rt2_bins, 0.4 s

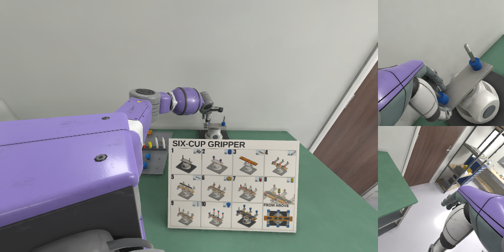R 422 -224 476, 0 0 -100, 100 0 0, 96, tips 15 -12 123, 21 106 124, 4 106 125, -13 107 122. L 536 635 119, 3 7 -100, -67 -74 -7, 37, tips 15 -20 125, 24 -72 126, 7 -73 126, -10 -41 65. Base. Head 63 32. Camera 127 80 516, 39 76 -52, 89 -45 0

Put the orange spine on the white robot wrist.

0 128 128 128 128 128 128 0 128 128 128 128 128 128 128 128 128 128 128 128 128 128 173 128 128 128 161 128 127 128 128 128 128 128 128 128 128 128 128 128 128 128 128 128
